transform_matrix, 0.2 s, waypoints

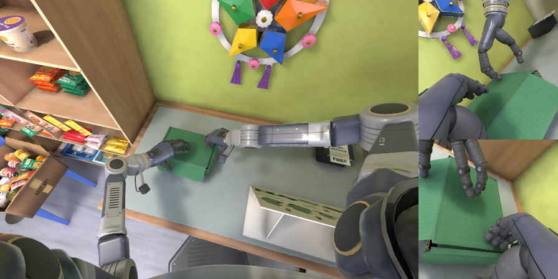R 470 -73 941, 1 2 -100, 74 67 2, 59, tips 15 10 124, 21 83 125, 4 83 125, -12 84 122, -28 86 109. L 451 80 938, 23 -45 -86, -45 74 -50, 96, tips 17 15 122, 21 -101 126, 4 -106 125, -13 -107 122, -28 -103 103. Base. Head -6 57. Camera 99 -8 1608, 54 -5 -84, -10 -99 0
right matrix: -0.673 0.740 0.014 0.470 0.740 0.672 0.017 -0.073 0.003 0.022 -1.000 0.941; gripper: 0.059; thumb: 0.015 0.010 0.124; index: 0.021 0.083 0.125; middle: 0.004 0.083 0.125; ring: -0.012 0.084 0.122; little: -0.028 0.086 0.109
left matrix: -0.859 -0.455 0.235 0.451 -0.511 0.735 -0.446 0.080 0.030 -0.503 -0.864 0.938; gripper: 0.096; thumb: 0.017 0.015 0.122; index: 0.021 -0.101 0.126; middle: 0.004 -0.106 0.125; ring: -0.013 -0.107 0.122; little: -0.028 -0.103 0.103
base: 0.000 0.000 0.000
head: -0.100 0.999

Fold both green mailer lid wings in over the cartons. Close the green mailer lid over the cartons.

right matrix: -0.672 0.740 -0.001 0.469 0.740 0.672 0.002 -0.074 0.002 0.000 -1.000 0.934; gripper: 0.060; index: 0.022 0.086 0.125; middle: 0.003 0.084 0.126; ring: -0.012 0.083 0.122; little: -0.027 0.086 0.109
left matrix: -0.863 -0.450 0.230 0.449 -0.505 0.739 -0.447 0.080 0.031 -0.501 -0.865 0.936; thumb: 0.014 0.010 0.123; index: 0.021 -0.105 0.124; ring: -0.013 -0.106 0.122; little: -0.028 -0.105 0.102
